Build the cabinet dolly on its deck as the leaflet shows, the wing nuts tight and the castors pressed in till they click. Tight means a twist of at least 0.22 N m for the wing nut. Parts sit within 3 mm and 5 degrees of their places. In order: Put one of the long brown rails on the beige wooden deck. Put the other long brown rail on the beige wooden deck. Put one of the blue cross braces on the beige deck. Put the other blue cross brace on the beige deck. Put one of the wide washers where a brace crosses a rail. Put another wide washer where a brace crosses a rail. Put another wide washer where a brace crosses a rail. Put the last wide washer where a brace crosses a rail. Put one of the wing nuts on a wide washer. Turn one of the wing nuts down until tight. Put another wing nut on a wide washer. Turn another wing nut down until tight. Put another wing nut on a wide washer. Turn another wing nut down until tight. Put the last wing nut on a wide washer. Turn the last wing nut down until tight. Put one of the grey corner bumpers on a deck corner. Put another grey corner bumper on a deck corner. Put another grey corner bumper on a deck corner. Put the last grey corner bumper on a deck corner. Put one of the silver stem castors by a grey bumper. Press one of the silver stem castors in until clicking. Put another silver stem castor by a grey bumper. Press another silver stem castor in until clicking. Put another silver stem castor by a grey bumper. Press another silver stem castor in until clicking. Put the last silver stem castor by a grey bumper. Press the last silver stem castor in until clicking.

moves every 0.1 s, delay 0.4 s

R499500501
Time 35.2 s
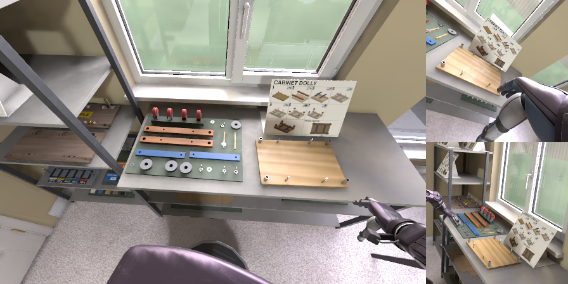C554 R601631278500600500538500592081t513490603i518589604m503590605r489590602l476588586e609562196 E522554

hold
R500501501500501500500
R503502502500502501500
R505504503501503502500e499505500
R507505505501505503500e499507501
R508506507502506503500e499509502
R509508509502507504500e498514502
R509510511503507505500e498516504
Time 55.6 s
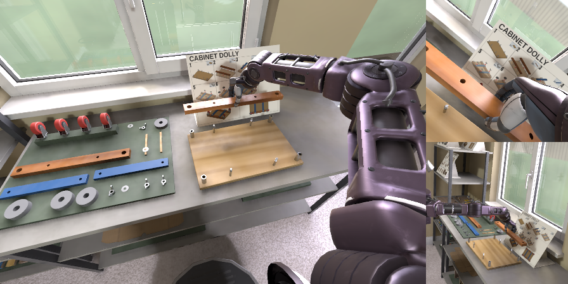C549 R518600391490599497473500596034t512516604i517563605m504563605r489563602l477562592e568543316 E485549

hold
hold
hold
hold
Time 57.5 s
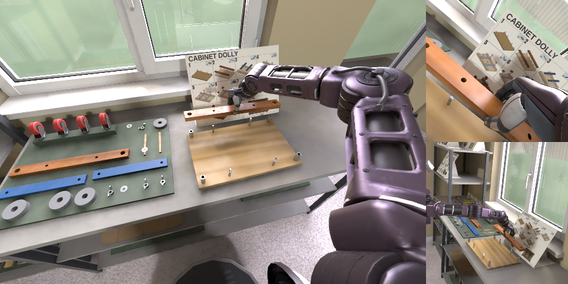C549 R518611388493600498472500596034t513516604i517563605m504563605r490563602l477560592e568548317 E485549

Re497499502
hold
hold
hold
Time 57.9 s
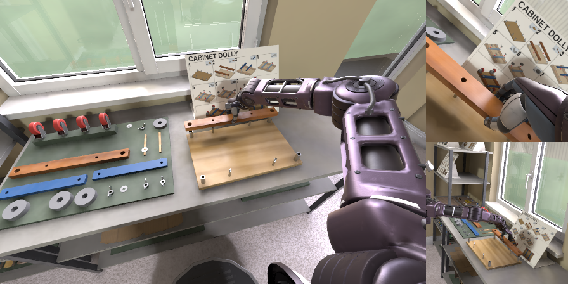C549 R518619387494600498472500596034t513516604i517563605m504563605r490563602l477559592e567550317 E485549

R500499499
R500501499500500498500
R499503499501500497500
R499504498
R499504498
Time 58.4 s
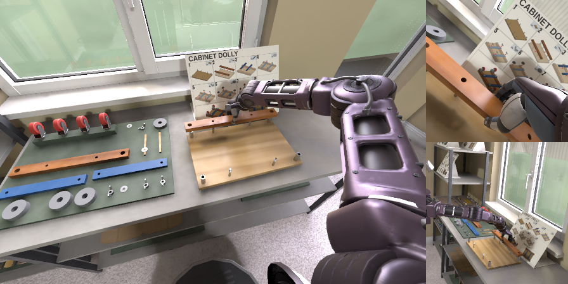C549 R517619387494600498472500596034t513516604i517563605m504563605r490563602l477559592e567550317 E485549

R500505498
R499505499
R499504499
R499504499
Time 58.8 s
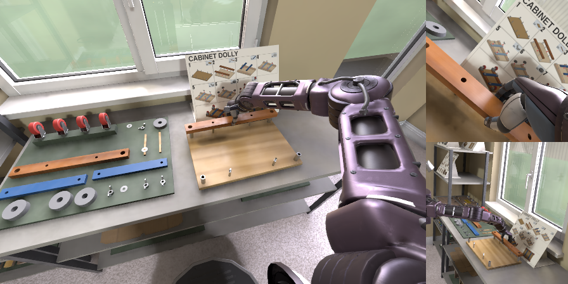C549 R518621387497600499472500596034t513516604i517563605m504563605r490563602l477559592e567551318 E485549

R499504499
R499505499
R499505499
R499505498
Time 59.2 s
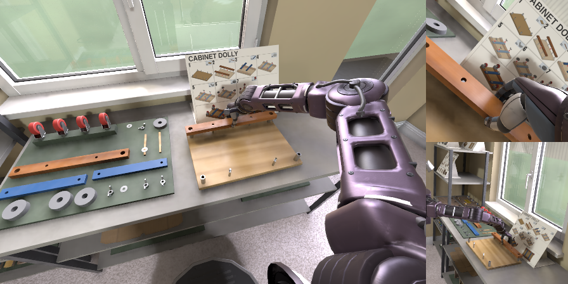C549 R518624387497600499472500596034t513516604i517563605m504563605r490563602l477559592e566552318 E485549

R499504499
R499504499
R499505499500500499500
R499505498
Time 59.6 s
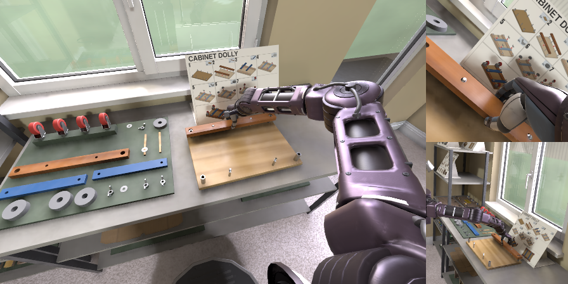C549 R518626387497600499472500596035t513516604i517563605m504563605r490563602l477559592e565554318 E485549

R499505499t501527492r500497500
R499504499
R499504499
R499504499
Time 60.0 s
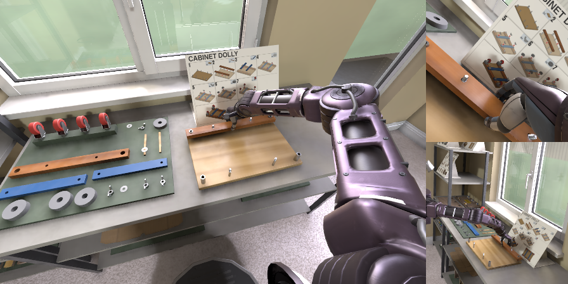C549 R518629387498600499472501596035t512516604i517563605m504563605r490563602l477559592e565555319 E485549

hold
R500500498
hold
hold
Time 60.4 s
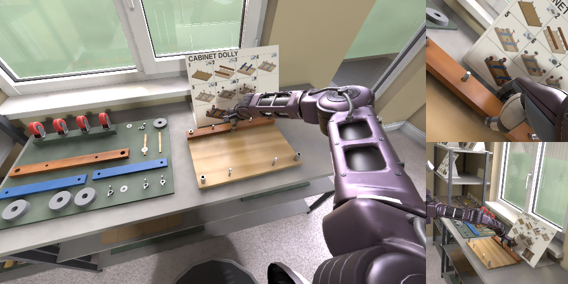C549 R518631387498600499472501596035t513516604i517563605m504563605r490563603l477559592e564557319 E485549

R499500499t501521495i500490498m500493498
Rt500507499i500496500m500498500r500499500
Rt500499500i500501500m500501500r500501500l500501500
Rt500497500i500503500m500503500r500504500l500504500
Rt500495500i500505500m500505500r500506500l500505500
Rt500492500i500509500m500508500r500507500l499512500
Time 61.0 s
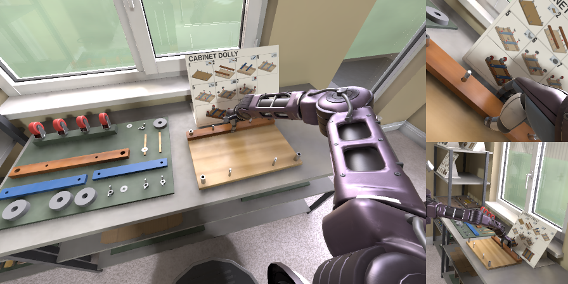C549 R518631387498600499472500596035t513515604i518563605m504563605r490563603l477559592e564557319 E485549

Rt500494500i500505500m500505500l501510500
R500499499t500497500i500502500m500502500l501506500
Rl501503500
hold
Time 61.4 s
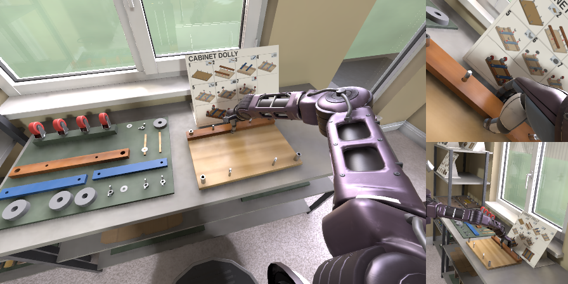C549 R518631387498600499472501596046t513510605i518569605m503569605r490569603l476565592e564557319 E485549

Rt500501500
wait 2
R498486499
R497473498500501500500t500497500i500503500m500503500r500503499l500501500e505484499
R494470497500502501500e503482499
R490475496500502501500e501485499
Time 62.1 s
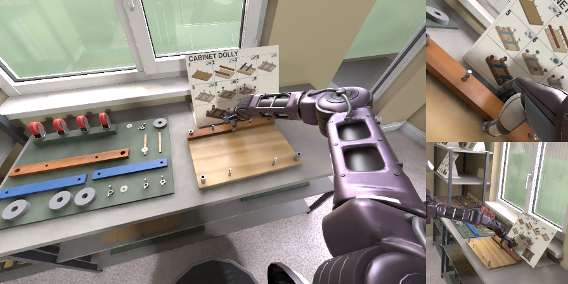C549 R518631387498600499472501596050t512508604i518571605m503571605r490571603l477573592e564557319 E485549

R482480496500503500500l500501500e494490502
R472484494500504501500e486490505
R456489490500506501500l500501500e476494508
R443493487500508502500l500501500e466498510
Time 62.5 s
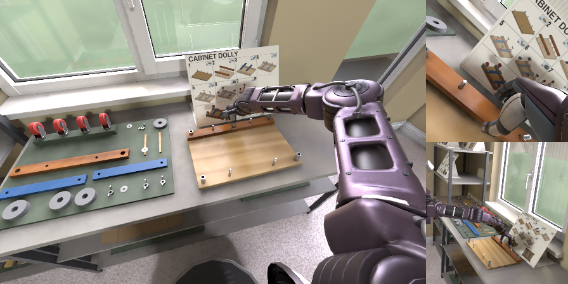C549 R516622387497600499474500597055t512506605i518573605m503573605r490574602l477574592e565551319 E485549

R435496485500509502500e455499511
R433497485500509502500
R433496485500509502500
R434497485500509502500
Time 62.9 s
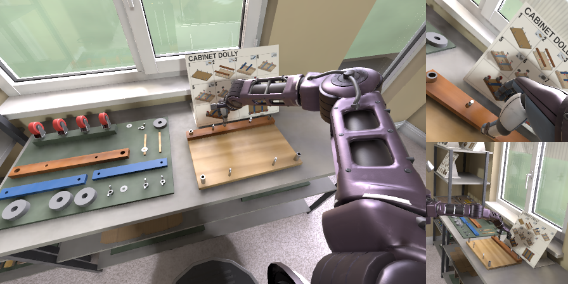C549 R502617384495600499481500598056t512505605i518574605m503573605r490574602l477575592e556548322 E485549

R439498486500508502500e445504498
R448498487500507502500
R461498490501505501500
R473499493501504501500
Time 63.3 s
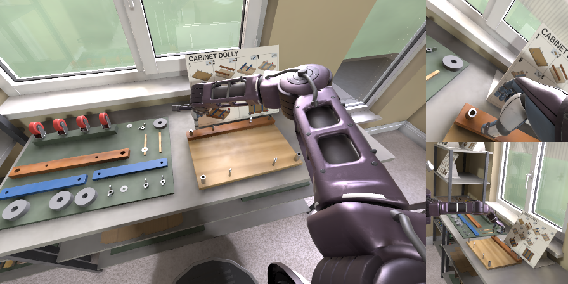C549 R475615378492600499494500600056t512505605i518574605m503573605r490574602l477575592e534550324 E485549

R487499497
hold
R499499499500500500500
hold
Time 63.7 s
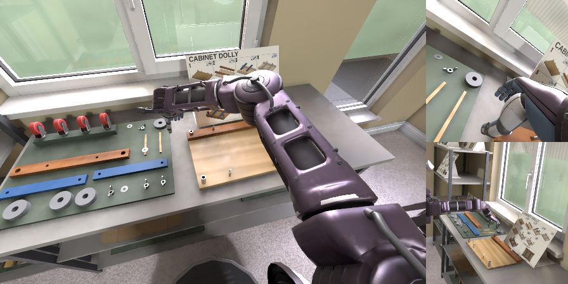C549 R456615374490600500503500600056t512505605i518574605m503573605r490574602l477575592e518552322 E485549

hold
R500499499 B500501501
B501508506
B503521516
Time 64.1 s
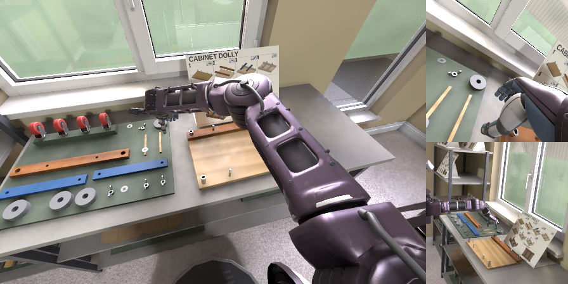C549 R453615373490599500504500600056t512505605i518574605m503573605r490574602l477575592e516552322 E485549

B504535527
B505548537
B505557544
B506561546
